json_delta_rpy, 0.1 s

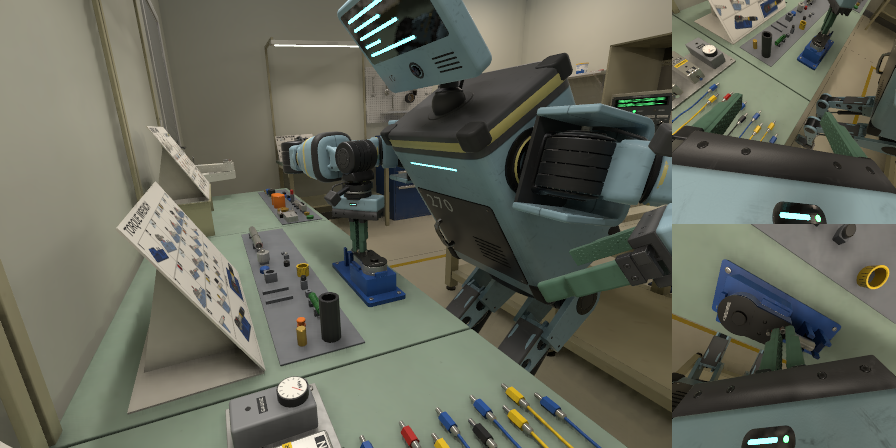R 339 -48 86, 0 -1 -100, 66 -75 0, 7. L 274 406 195, 34 -75 -58, -91 -41 0, 110. Base. Camera 631 651 368, -31 -91 -28, -94 34 -6

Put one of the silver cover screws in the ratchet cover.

{"right": {"grip": 0.00}}
